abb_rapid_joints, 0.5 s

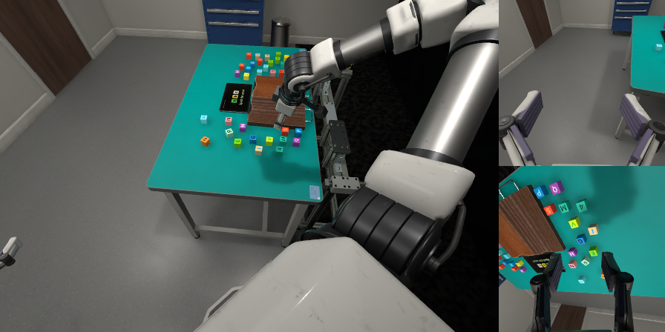R joints 162 58 127 80 52 -152, 456 -470 273, 30 -20 -93, -38 87 -31, 52. L joints 131 43 128 131 -54 -28, 570 299 275, 86 -41 -29, -46 -88 -10, 96. Torso joints 700. Camera 111 -47 753, 45 -37 -81, -64 -77 0
T_ROB_R: MoveAbsJ [162.1,57.6,127.4,79.6,52.1,-152.1], vmax, fine, tool0;
T_ROB_R: g_MoveTo 51.8;
T_ROB_L: MoveAbsJ [131.4,42.8,128.2,131.0,-54.0,-28.1], vmax, fine, tool0;
T_ROB_L: g_MoveTo 96.0;
Set_torso [699.9];

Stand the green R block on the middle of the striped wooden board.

T_ROB_R: MoveAbsJ [157.0,52.6,128.4,59.8,45.5,-153.0], vmax, fine, tool0;
T_ROB_L: MoveAbsJ [131.4,42.9,128.1,130.9,-53.9,-28.1], vmax, fine, tool0;
